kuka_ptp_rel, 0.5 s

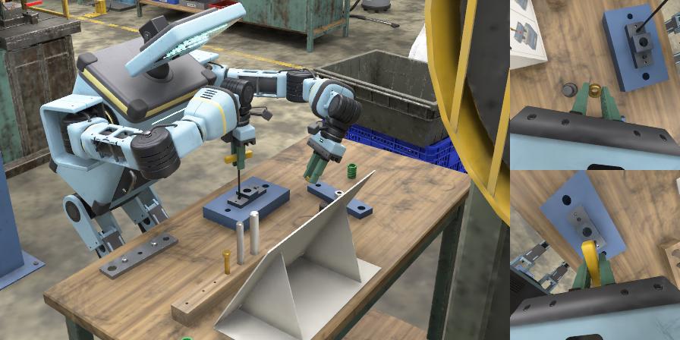R joints 127 15 -79 106 -79 100 -153, 408 -4 163, 0 0 -100, 91 -41 0, 15. L joints 120 27 -83 70 115 -90 -76, 574 109 119, -24 -41 -88, -87 50 0, 22. Torso joints 380. Base. Camera 1330 -1248 940, -51 73 -46, 82 57 -1

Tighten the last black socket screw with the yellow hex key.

R: PTP_REL {A1 3.81, A2 0.48, A3 -3.71, A4 -0.13, A5 2.64, A6 -3.46, A7 53.96}
R: GRIP(0.1)
L: PTP_REL {A1 0.13, A2 0.01, A3 0.04, A4 0.04, A5 0.03, A6 -0.06, A7 0.07}
L: GRIP(0.4)
SET_torso({t1 -0.8})
